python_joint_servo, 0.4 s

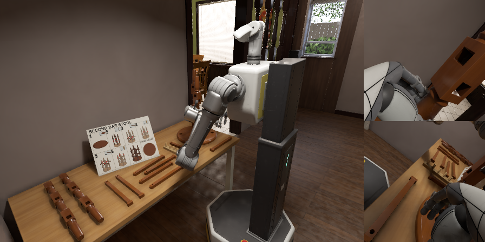R joints -2 33 -3 123 71 -97 -58, 409 -293 714, 0 0 -100, 2 100 0, 62, tips 12 12 134, 25 90 135, 7 90 135, -11 91 132. L joints 14 25 -52 125 3 -38 103, 494 -82 886, 1 -95 -31, -100 -1 0, 28, tips 14 -26 134, 25 -68 135, 7 -71 135, -11 -71 131. Torso joints 672. Base. Camera -435 1038 1411, 64 -66 -39, -73 -68 -4
right.servo_j([-0.030, 0.584, -0.045, 2.155, 1.242, -1.696, -1.019])
right.gripper.move(0.062)
right.move_thumb(0.012, 0.012, 0.134)
right.move_index(0.025, 0.090, 0.135)
right.move_middle(0.007, 0.090, 0.135)
right.move_ring(-0.011, 0.091, 0.132)
left.servo_j([0.249, 0.429, -0.906, 2.174, 0.045, -0.660, 1.802])
left.gripper.move(0.028)
left.move_thumb(0.014, -0.026, 0.134)
left.move_index(0.025, -0.068, 0.135)
left.move_middle(0.007, -0.071, 0.135)
left.move_ring(-0.011, -0.071, 0.131)
torso.move(0.672)
base.move(0.000, 0.000, 0.000)

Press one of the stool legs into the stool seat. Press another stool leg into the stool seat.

right.servo_j([-0.031, 0.583, -0.045, 2.155, 1.241, -1.695, -1.020])
left.servo_j([0.247, 0.426, -0.907, 2.169, 0.043, -0.654, 1.801])
left.gripper.move(0.014)
left.move_thumb(0.015, -0.025, 0.134)
left.move_index(0.025, -0.069, 0.135)
left.move_ring(-0.011, -0.072, 0.131)
